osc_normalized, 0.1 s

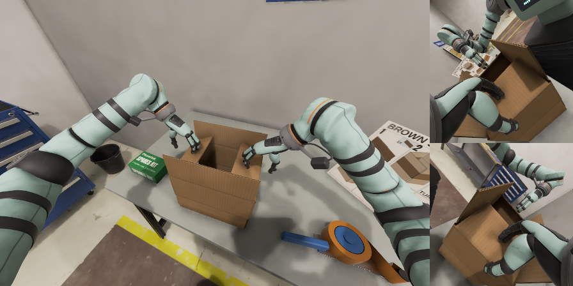R 426 -130 235, 0 0 -100, 33 94 0, 53, tips 13 6 104, 18 71 105, 4 72 105. L 509 102 235, 0 0 -100, 33 94 0, 53, tips 13 -6 104, 18 -71 105, 4 -72 105. Base. Head 0 33. Camera 155 0 565, 76 0 -66, 0 -100 0

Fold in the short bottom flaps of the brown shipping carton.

[0.003, -0.001, -0.085, 0.000, 0.000, 0.000, -0.39, 0.000, 0.000, 0.000, -0.001, 0.008, 0.001, 0.000, 0.000, 0.000, 0.000, -0.006, -0.091, 0.000, 0.000, 0.000, -0.38, 0.000, 0.000, 0.000, 0.000, 0.000, 0.000, 0.000, 0.000, 0.000, 0.000, 0.000, 0.000, 0.000, 0.000]
